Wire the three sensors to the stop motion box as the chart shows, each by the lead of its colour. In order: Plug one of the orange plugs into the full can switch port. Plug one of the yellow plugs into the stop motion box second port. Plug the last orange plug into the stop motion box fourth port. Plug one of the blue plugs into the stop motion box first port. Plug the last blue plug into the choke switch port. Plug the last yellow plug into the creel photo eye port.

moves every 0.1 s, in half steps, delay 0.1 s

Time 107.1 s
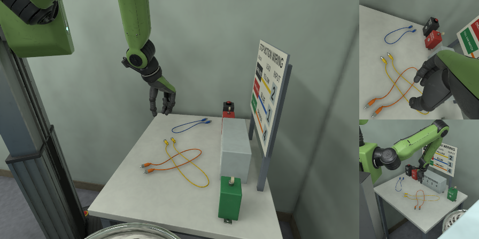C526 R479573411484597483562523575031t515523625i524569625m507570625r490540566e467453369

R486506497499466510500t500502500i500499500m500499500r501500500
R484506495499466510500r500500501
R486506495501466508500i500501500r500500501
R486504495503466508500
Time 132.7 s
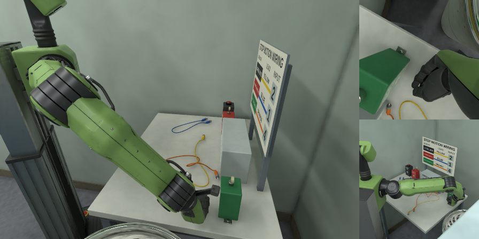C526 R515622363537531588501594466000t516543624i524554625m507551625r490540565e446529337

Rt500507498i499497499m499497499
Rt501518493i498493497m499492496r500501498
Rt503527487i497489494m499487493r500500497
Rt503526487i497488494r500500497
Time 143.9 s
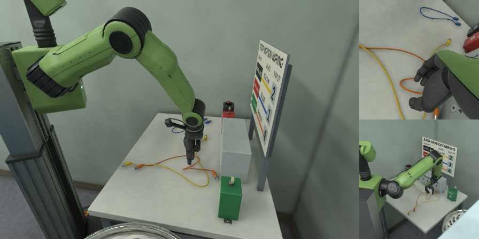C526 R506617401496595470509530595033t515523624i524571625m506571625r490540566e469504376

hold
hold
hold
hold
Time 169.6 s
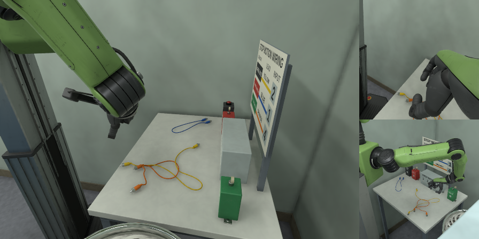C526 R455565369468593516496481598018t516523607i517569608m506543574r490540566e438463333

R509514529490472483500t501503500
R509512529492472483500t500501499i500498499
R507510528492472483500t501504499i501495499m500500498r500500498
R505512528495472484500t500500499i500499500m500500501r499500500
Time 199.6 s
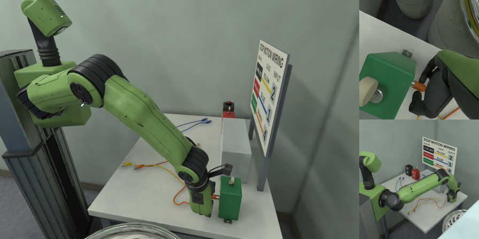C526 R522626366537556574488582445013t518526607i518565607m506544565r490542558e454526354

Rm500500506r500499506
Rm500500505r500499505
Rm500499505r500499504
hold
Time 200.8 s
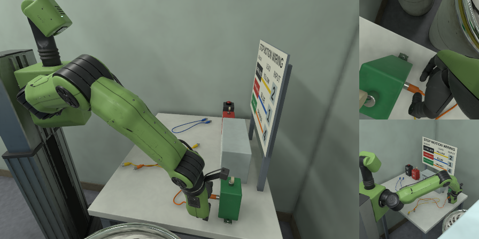C526 R518622362538549578490586451015t518525606i518568608m506544574r490540566e449526347

R477488488512498499500
R479490490512500497500
R483494491510500497500
hold
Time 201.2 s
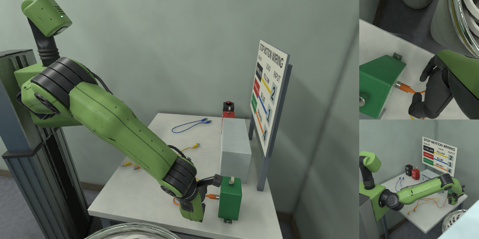C526 R514620360539542582491590458015t518525606i518568608m506544574r490540566e443526341

R498500500
hold
hold
hold
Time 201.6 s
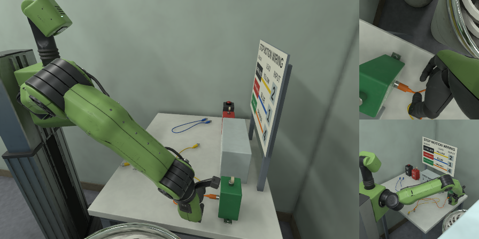C526 R514620360539542582491590458015t518525606i518568608m506544574r490540566e443526340

hold
R500494500e500494500
R500480500e500480500
R500462500e500464500
R498448500e498454500
R498444502e498452498
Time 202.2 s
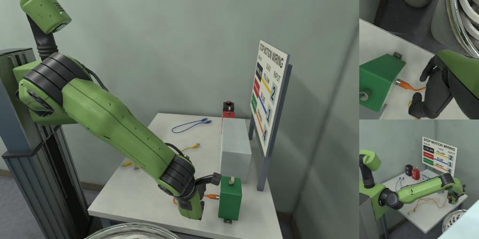C526 R514614360539542582491590458015t518525606i518568608m506544574r490540566e443520340

R498446500e498452500
R498450500e500454500
R498454500e500454500
R498456500e502456502
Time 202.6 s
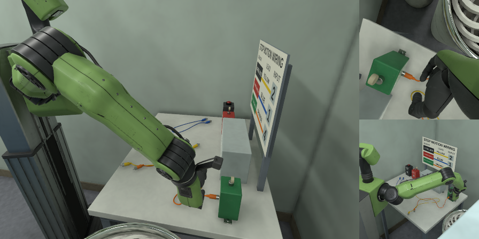C526 R514603360538541583492591459015t518525606i518568608m506544574r490540566e442509340

R498464500e504458502
R498480500
hold
hold
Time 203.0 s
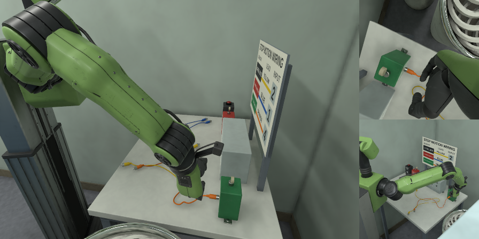C526 R513597360539542582492590458015t518525606i518568608m506544574r490540566e443504340

R502498500
hold
hold
R494500505502502504500
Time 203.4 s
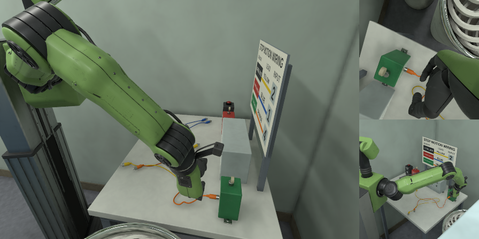C526 R514597360539542582492590458015t518525606i518568608m506544574r490540566e443504340

R485502507507506507500
R475504512513510509500
R469504515515512513500
R463506517520514516500
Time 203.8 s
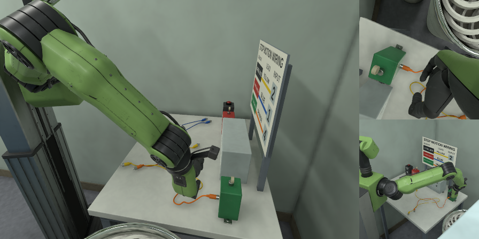C526 R509598362541538583483593466015t518525606i518568608m506544574r490540566e441504338

R462506520522518518500
R460508520524520520500
R460508520522520522500
R462508520520522524500
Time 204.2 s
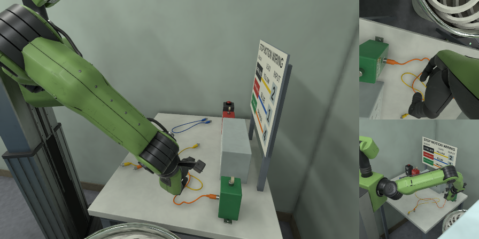C526 R501599366548531582466593485015t518525606i518568608m506544574r490540566e436506333

R465510517520522524500
R465508517518520524500
R467508517516520527500
R469506517516520527500
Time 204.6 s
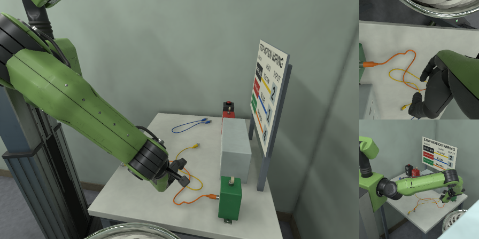C526 R495600369555530578448586504015t518525606i518568608m506544574r490540566e432508330

R469506517517520529500
R471504517515520529500
R473504516513520529500
R473504516511520529500
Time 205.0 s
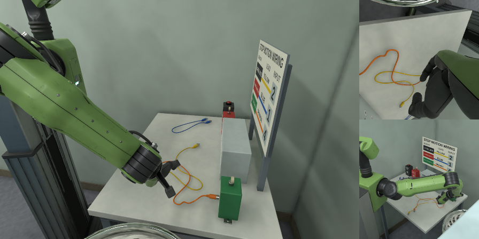C526 R489602373560534572434572521015t518525606i518568608m506544574r490540566e430510328

R477504514509520529500
R479502512507520532500
R481500512507520532500
R479502512505520532500
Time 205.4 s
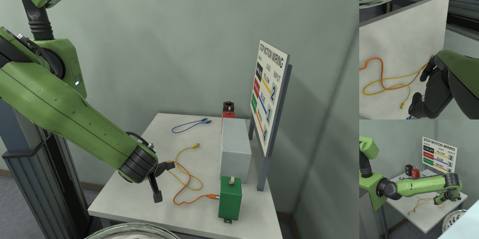C526 R485603375562543566424554536015t518525606i518568608m506544574r490540566e429511327

R479502512503520532500
R481502512503520532500
R483502512501520532500
R483502512501520532500
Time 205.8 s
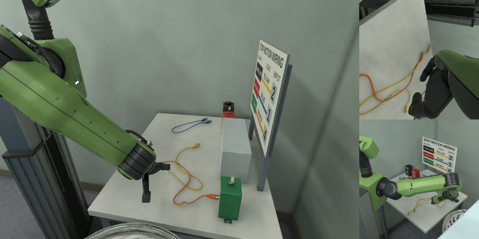C526 R481604377559556557420535549015t518525606i518568608m506544574r490540566e429510328

R483500512499520530500
R485500511499520530500
R485500509497520530500
R485502511497520532500
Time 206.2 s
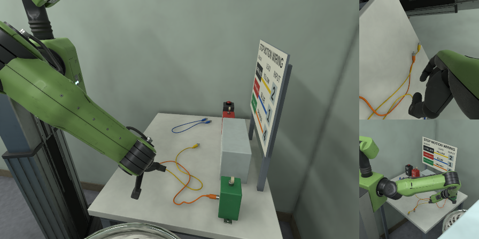C526 R478605379553570548422517560015t518525606i518568608m506544574r490540566e430509328

R485500511495520533500
R485502511495520531500
R483500514495520529500
R479502514493520531500
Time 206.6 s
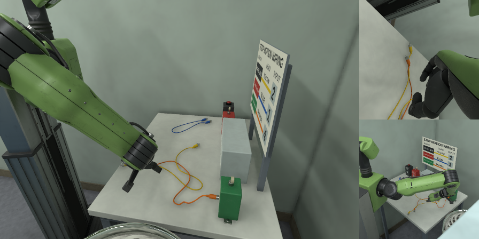C526 R474607381542582539430502571015t518525606i518568608m506544574r490540566e432508330

R479502514493520531500
R479506514491522529500
R477506516491522529500
R475506516491520529500
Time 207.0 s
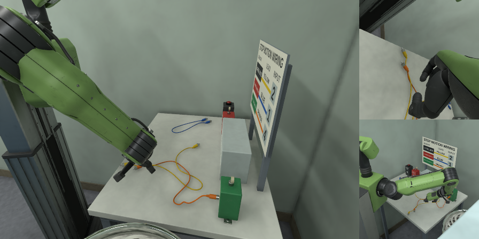C526 R469608383528592527443493582015t518525606i518568608m506544574r490540566e434506332

R474506518491520529500
R474506518491522529500
R470508521489522529500
R468510521487520529500
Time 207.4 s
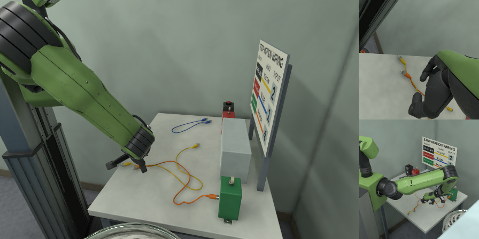C526 R462610386511598517458489590015t518525606i518568608m506544574r490540566e437504335

R464512523487520529500
R458514528484520528500
R451516531482520526500
R443518533480516520500
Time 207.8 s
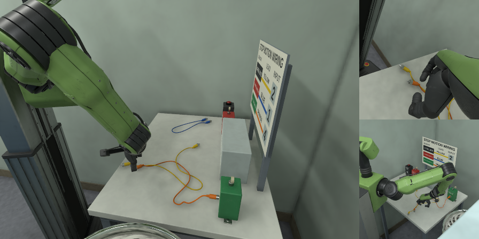C526 R452614391492600505474493596015t518525606i518568608m506544574r490540566e442503340

R435520536479514514500
R435520532483512508500
R442518525488510501500
R451516518496508496500
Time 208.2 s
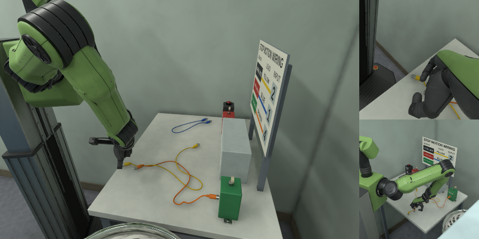C526 R439618397485599493483504598015t518525606i518568608m506544574r490540566e446504344

R459512514502510496500
R473508508504508498500
hold
R498500502
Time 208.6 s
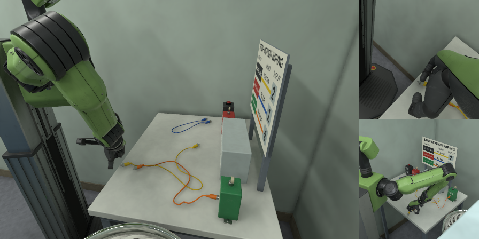C526 R433620399487599495488503599015t518525606i518568608m506544574r490540566e444508340

hold
hold
hold
B500500502
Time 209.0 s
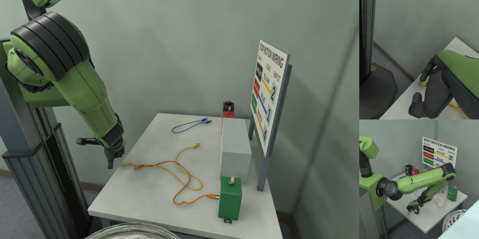C526 R433620399487599495488503599015t518525606i518568608m506544574r490540566e444508340

B500500512
B500500530
B500500548
B500500558
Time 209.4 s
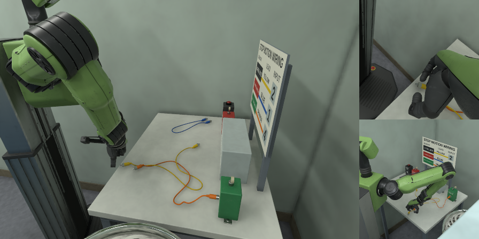C526 R436620404487599494480503598015t518525606i518568608m506544574r490540566e451508346

B500500560
B500500554
B500500541
B500500522
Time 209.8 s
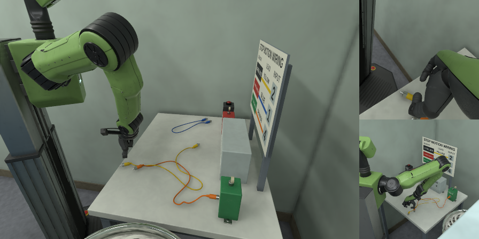C526 R440620416488599492465503594015t518525606i518568608m506544574r490540566e465508361

hold
hold
R500502498t500501501i500499500 B500500500
R500506498500502500500
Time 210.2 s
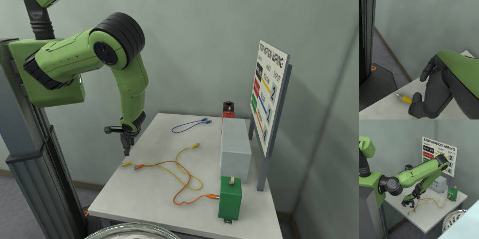C526 R441620416489599492464503593015t518526606i518568608m506544574r490540566e466508362

R498510496
R498510496502502498500
R498506496502502498500
hold
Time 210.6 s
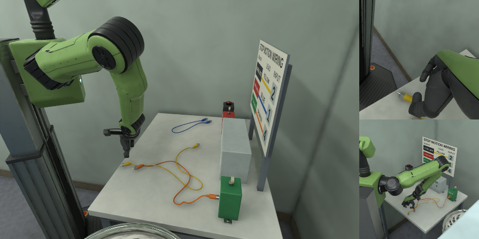C526 R440621416489599493465503594014t518526607i518567608m506544574r490540566e465510360

hold
hold
R500504500
R500516500e500516502
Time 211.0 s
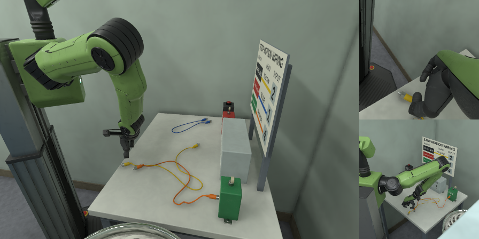C526 R440622416489599493466503594014t518526607i518567608m506544574r490540566e465510360

R500534500e500534500
R500548502e500546498
R500554502e500550498
R500550502e500548498
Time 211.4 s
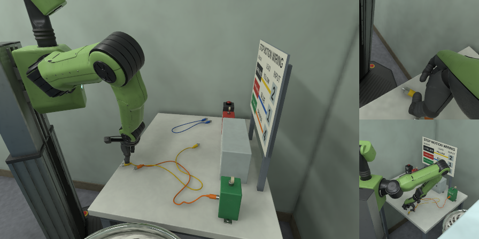C526 R440631415489599493466503594014t518526607i518567608m506544574r490540566e465519360

R500540504e500540504
R500524504
hold
hold
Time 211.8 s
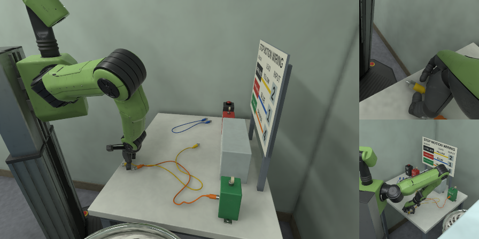C526 R440636416489599493466503594014t518526607i518567608m506544574r490540566e465525360

hold
hold
hold
R500502500500502500500
R500502502500504498500
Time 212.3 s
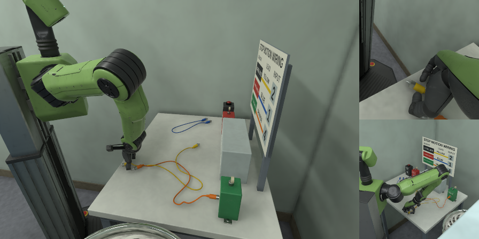C526 R440636416489599493466503594014t518526607i518567608m506544574r490540566e465525360

R500502502502504496500
R502502500501506494500
R502502500501506494500
R500502500502504496500
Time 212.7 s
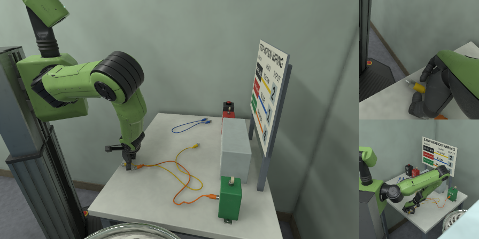C526 R441637416492600494469503595014t518526607i518567608m506544574r490540566e463526357

R498504502502502496500
R500504502502502496500
R502502500502504496500
R500502498502504496500
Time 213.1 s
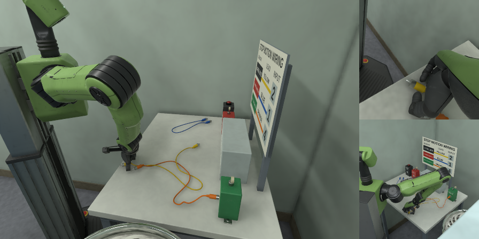C526 R441638416495600496472503596014t518526607i518567608m506544574r490540566e462528354

R498502498502504496500
R500502500502504496500
R500500500500500500500
R500500500t499500499i499501500
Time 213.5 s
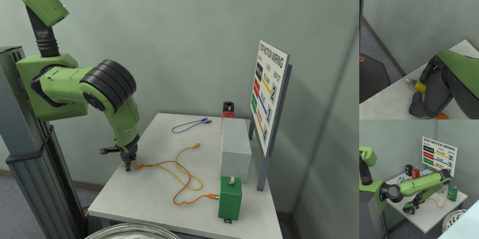C526 R441638416498600497474502597014t517526607i518567608m506544574r490540566e460529352

R500500500500500500500
hold
hold
R500500500t501500501
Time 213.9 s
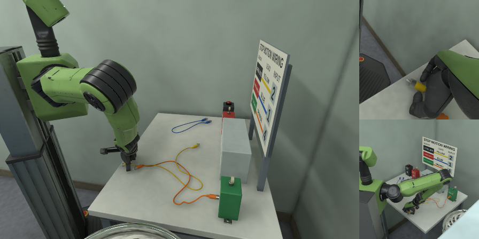C526 R441638416497600497474502597014t517526606i517567607m506544574r490540566e460529352

hold
R500496502500496504500
R500494502499494508500
R502492502495492510500
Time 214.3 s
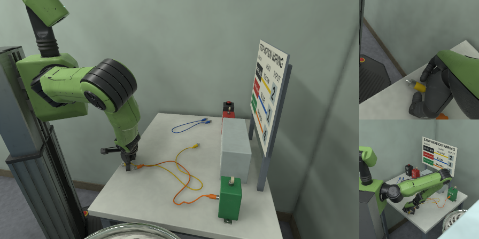C526 R441637416495600497472502596014t518526607i517568608m506544574r490540566e462528354

R502494500495494509500
R502498500498496504500
hold
hold
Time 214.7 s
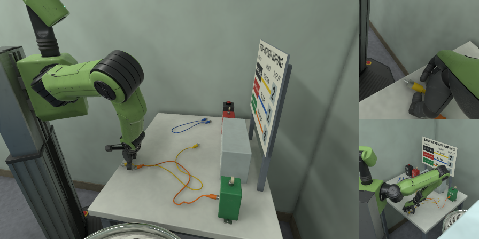C526 R441636416491599494468503595014t518526607i517568608m506544574r490540566e464526358

hold
hold
hold
R498504500
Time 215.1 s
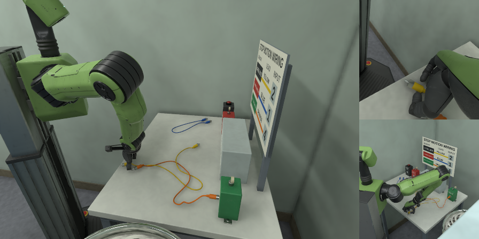C526 R441636416491599494469503595014t518526607i517568608m506544574r490540566e464526358

R498506500
R500508500
hold
R500504500
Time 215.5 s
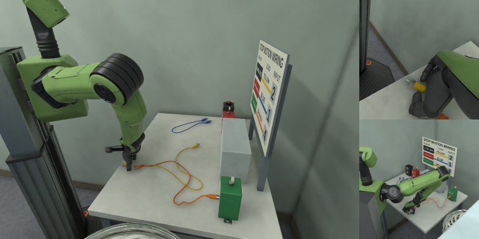C526 R441638416491599494469502595014t518526607i517568608m506544574r490540566e464527358

R500500500
Rt499500500
hold
hold
hold
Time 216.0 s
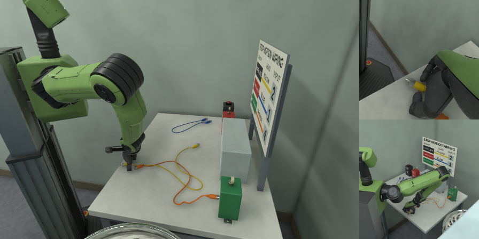C526 R441638416491599494469503595014t517526606i517568608m506544574r490540566e464527358

Rt501505500i501495500
hold
Ri501495500
Rt500502500i500495500
Ri500495500
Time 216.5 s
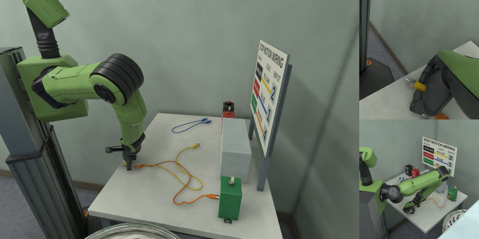C526 R441638416491599494469503595006t518531606i518562608m506544574r490540566e464527358

Rt500502500i501495500
Rt500503500i501495500
Rt500500499i500499500
Rt500502498i500497498m500500499r500500499
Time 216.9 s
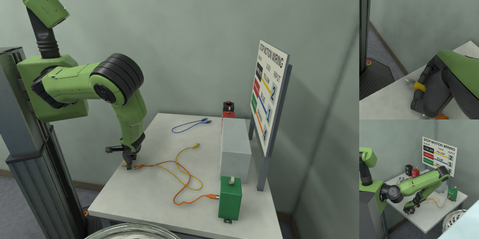C526 R441638416491599494469502595003t517532607i519558608m506544574r490540566e464527358

Rt501506497i501495496m500500497r500500497
Rt501507497i501493496
Rm500500497r500500497
Rt500507497i501492497m500500497r500500497
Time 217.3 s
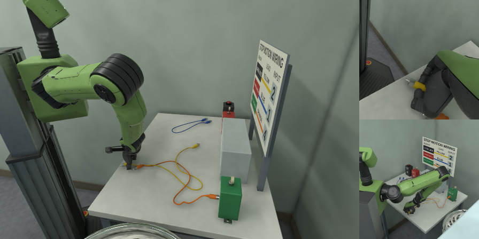C526 R441638416491599494469503595002t518534606i518557607m506544571r490540563e464527358

Rm500500497r500500497
Rm500500497r500500497
R500498500
R500490500t501507497m500500497r500501497e500490500
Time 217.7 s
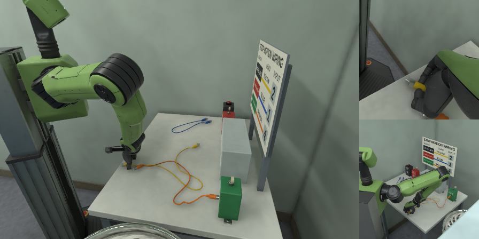C526 R441638416491599494469502595002t518534606i518557608m506544567r490540559e464527358

R500476500e500476500
R498460500m500500497e500462500
R498448500m500501498r500501499e500452502
R500440500e503446506
